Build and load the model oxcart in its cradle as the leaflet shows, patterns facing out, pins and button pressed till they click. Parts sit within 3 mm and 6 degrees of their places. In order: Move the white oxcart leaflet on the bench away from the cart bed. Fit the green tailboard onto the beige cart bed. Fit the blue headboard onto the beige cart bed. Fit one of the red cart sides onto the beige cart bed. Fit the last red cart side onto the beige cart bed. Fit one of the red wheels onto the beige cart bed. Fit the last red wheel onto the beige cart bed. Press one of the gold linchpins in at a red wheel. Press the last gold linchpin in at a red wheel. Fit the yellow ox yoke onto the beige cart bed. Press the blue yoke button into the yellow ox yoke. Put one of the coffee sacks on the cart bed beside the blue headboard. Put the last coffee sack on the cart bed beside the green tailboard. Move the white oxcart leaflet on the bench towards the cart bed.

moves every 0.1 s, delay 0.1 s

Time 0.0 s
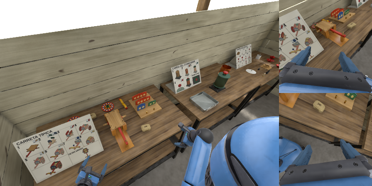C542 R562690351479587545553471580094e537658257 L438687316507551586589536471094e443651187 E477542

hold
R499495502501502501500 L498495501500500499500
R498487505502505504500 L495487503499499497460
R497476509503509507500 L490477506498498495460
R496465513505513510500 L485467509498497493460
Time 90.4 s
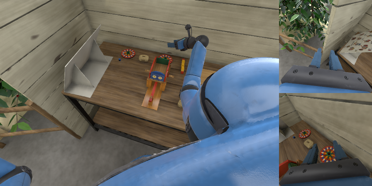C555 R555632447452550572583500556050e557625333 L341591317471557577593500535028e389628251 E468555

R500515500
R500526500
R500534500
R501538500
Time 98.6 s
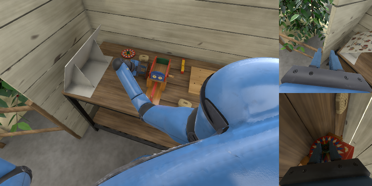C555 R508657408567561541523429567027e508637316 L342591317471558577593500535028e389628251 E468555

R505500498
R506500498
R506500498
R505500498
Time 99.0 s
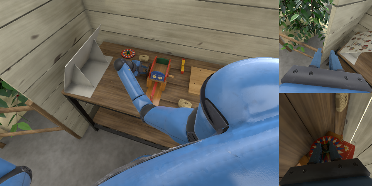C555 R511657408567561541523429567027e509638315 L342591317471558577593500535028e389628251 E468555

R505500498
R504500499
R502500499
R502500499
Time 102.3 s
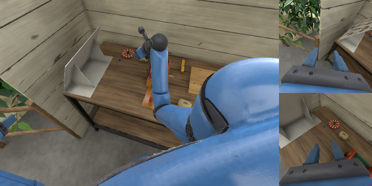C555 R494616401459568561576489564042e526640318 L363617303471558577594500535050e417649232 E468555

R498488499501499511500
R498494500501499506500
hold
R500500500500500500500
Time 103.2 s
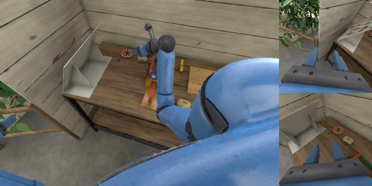C555 R493610401447557562576500565042e529641318 L363617303471557577594499535050e417649232 E468555

B499494450
B499493440
B499492434
B499492432
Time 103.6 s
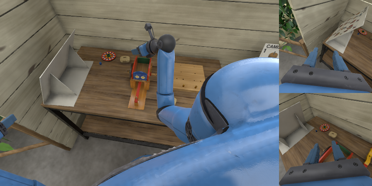C555 R493611401447557562576500565042e527641318 L363617303471558577594500535050e416649230 E468555

B498492434
B499493439
B499494449
B500495461
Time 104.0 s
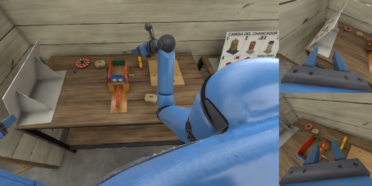C555 R493611401446557562576500565042e527641318 L362617303471558576593500535050e416649230 E468555

B500497476
B500499489
B502499489
B505496477
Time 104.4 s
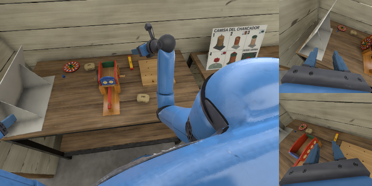C555 R493611401446557562576500565042e529641317 L362617303471558576593500536050e417649232 E468555

B508494462
B510492449
B512490439
B513488434
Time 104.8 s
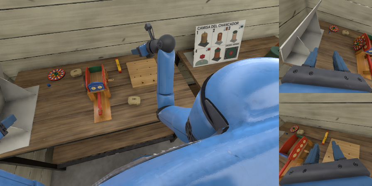C555 R493611401447557562576500565042e527641317 L363617303471558577594500535050e417649229 E468555

B513489433
B512490435
B511491441
B509492450
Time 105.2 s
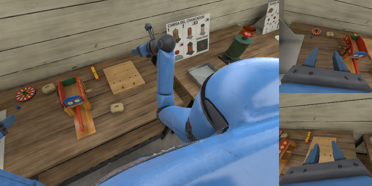C555 R493611401447557562576500565042e527641317 L363617303471558576593500535050e417649229 E468555

B507494463
B504497479
hold
hold
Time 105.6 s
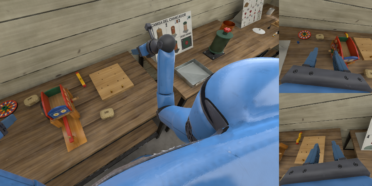C555 R493611401446557562576500565042e529641317 L362617303471558576593500536050e416649231 E468555

hold
hold
hold
hold
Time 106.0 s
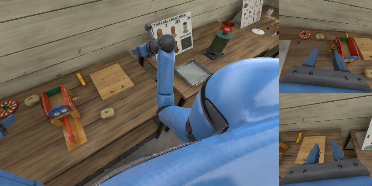C555 R493610401447557562576500565042e529641317 L363617303471557577593500535050e417649232 E468555

hold
hold
E501500
E513500
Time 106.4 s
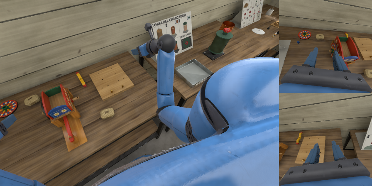C555 R493610401447557562576500565042e529641317 L363617303471558577593500535050e417649232 E468555

E539500
E572500
E603500
E624500
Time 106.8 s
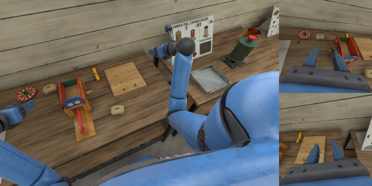C555 R526611398460557571587500549042e545641309 L379617327487558581599500517050e418649247 E479555

E631500
E624500
E601500
E568500
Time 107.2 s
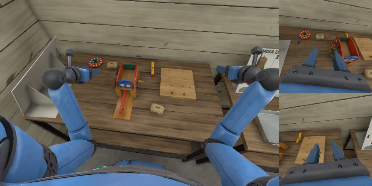C555 R608610356503557582600500496042e578641270 L446617374531558576593500462050e438649285 E511555

hold
hold
hold
hold
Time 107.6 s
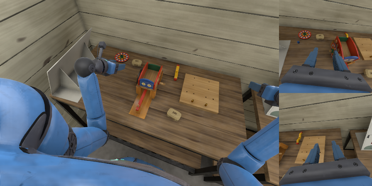C555 R628610335517557580598500479042e583641255 L471617380544558569585500447050e447649294 E521555

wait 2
L500500501
L499504508500499500500
L497509517501498500500
L495515528501497500500
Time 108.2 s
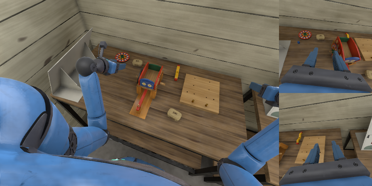C555 R628610334518557580598500478042e583641255 L471618383543557570585500447050e448649294 E521555

L494520538501495499500
L493524546502494499500
L492527552502493500500
L492528554502493500500
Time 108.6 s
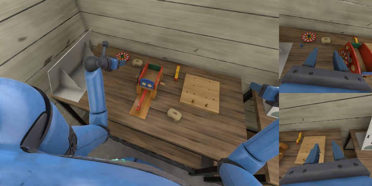C555 R628610334518557580598500478042e583641255 L469628401539556574589500454050e448648297 E521555

L492527554502493499500
L492528554502493499500
L492528555503493499500
L491528554503493500500
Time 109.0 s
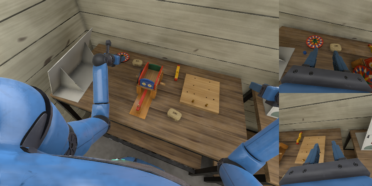C555 R628610334518557580598500478042e583641255 L466641425532554578593500463050e448644305 E521555

L491528553502493500500
L492525548502494499500
L493521541502494500500
L495515531501495500500
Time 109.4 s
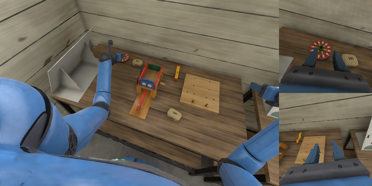C555 R628611334518557580598500478042e583641255 L463653447525551582596500471050e449636318 E521555

L497510521501497500500
L499505510
hold
hold
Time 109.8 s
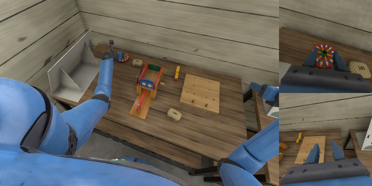C555 R628611334518557580598500478042e583641255 L462657455522550584597500475050e449630326 E521555

hold
L500499500
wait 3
L501505504
L502510509
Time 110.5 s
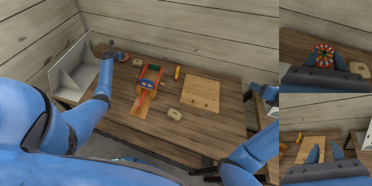C555 R628611334518557580598500478042e583641255 L462657455521550584597500475050e449630326 E521555

L502513511
L502514510
L502512509
L502511508
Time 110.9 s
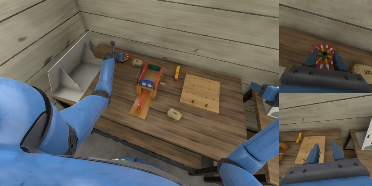C555 R628611334518557580598500478042e583641255 L463662460521550584597500475050e450625331 E521555

L502510507
L501508506
L500505503
hold
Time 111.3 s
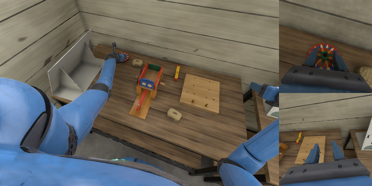C555 R628610334518557580598500478042e583641255 L464667463521550584597500475050e450619336 E521555

L500499500
L500499500500500499460
L500499500500500499460
L500499500500500500460
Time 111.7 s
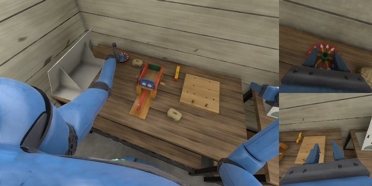C555 R628610334518557580598500478042e583641255 L464667463522550584597500475050e450619336 E521555

L500500500500500501460
L500500499500500500471
hold
hold
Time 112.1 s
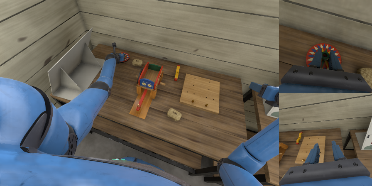C555 R628610334518557580598500478042e583641255 L464667463522550584597500475027e450619336 E521555

hold
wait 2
L500494500
L501488500500501500500
L505483501500502502500
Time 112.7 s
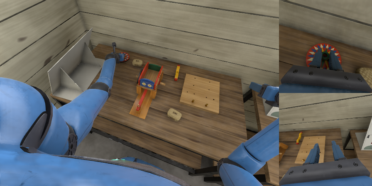C555 R628611334518557580598500478042e583641255 L464665463522550584597500475027e450619336 E521555

L510481501499504504500
L519475501498508507500
L527468500497511510500
L534462497497512513500
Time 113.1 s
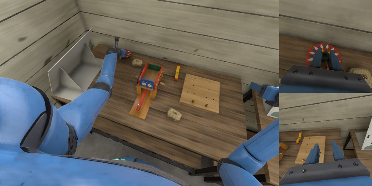C555 R628610334518557580598500478042e583641255 L471656463525554580594507466027e452619336 E521555

L538459492497513515500
L540459487496514515500
L541460483496514515500
L541464478497513515500
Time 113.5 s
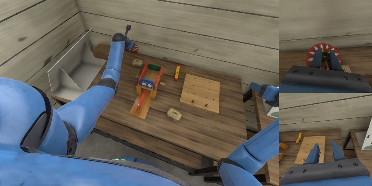C555 R628611334518557580598500478042e583641255 L487638459527563572581525448027e459615338 E521555

L542467473498512515500
L542471470498512515500
L542474467498511516500
L542478464499511516500
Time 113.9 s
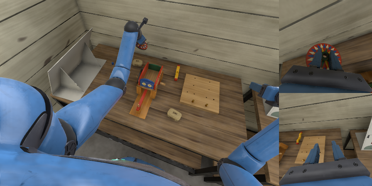C555 R628611334518557580598500478042e583641255 L505624446524571566562541433027e469614337 E521555

L541483461499510515500
L540488459499510515500
L540492458500509516500
L539497456500508516500
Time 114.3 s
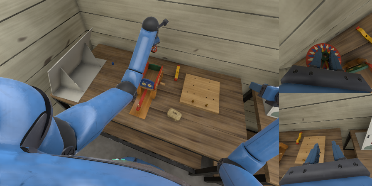C555 R628611334518557580598500478042e583641255 L523617428516576563540553425027e481615332 E521555

L538502454501508516500
L536507454501508516500
L534512454502508516500
L530519454502507516500
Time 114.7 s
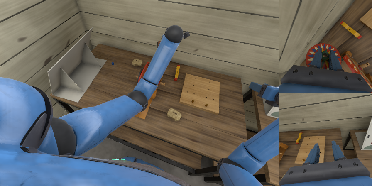C555 R628611334518557580598500478042e583641255 L538619408505577563517562423027e493618322 E521555

L527524455503506516500
L522530457504505516500
L516537460504504516500
L509543464505504515500
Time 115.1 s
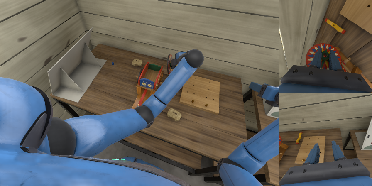C555 R628611334518557580598500478042e583641255 L549631388492573568494568426027e499626307 E521555

L502545469505503514500
L495543476505502512500
L491538483504501510500
L491529489503501507500
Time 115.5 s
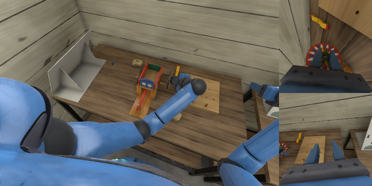C555 R628611334518557580598500478042e583641255 L549650376481565574478570433027e496635294 E521555

L493519493502501504500
L496510496501500502500
hold
hold
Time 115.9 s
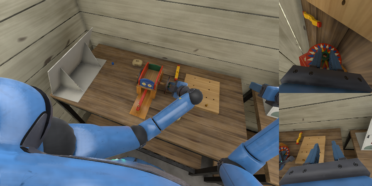C555 R628610334518557580598500478042e583641255 L546657373478561576473571435027e492639289 E521555

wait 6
L499500500
L496500501
L495500502
L495500502
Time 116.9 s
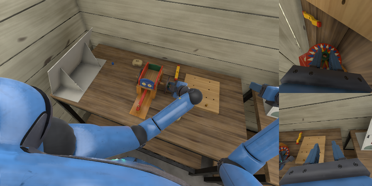C555 R628611334518557580598500478042e583641255 L545657373478561576473571435027e491639289 E521555

L494499502
L494499502
L495499502
L495500502
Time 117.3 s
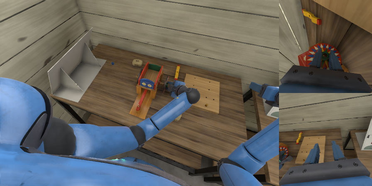C555 R628611334518557580598500478042e583641255 L543657374478561576473571435027e490640289 E521555

L494500502
L494499502
L495499501
L495500501
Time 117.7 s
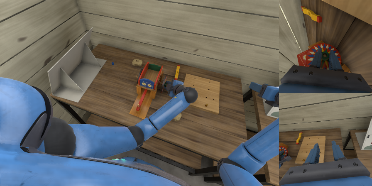C555 R628611334518557580598500478042e583641255 L541657375478561576473571435027e488641289 E521555

L494500502
L494499502
L495499502
L495500502
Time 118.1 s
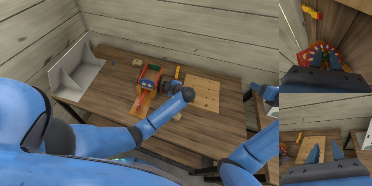C555 R628611334518557580598500478042e583641255 L539657376478561576473571435027e487642289 E521555

L495500502
L495499502
L495499501
hold
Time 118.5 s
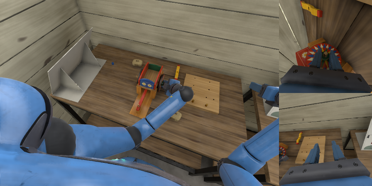C555 R628611334518557580598500478042e583641255 L536657377478561576473571435027e486642290 E521555

L499500500
hold
hold
L499500500500500500515
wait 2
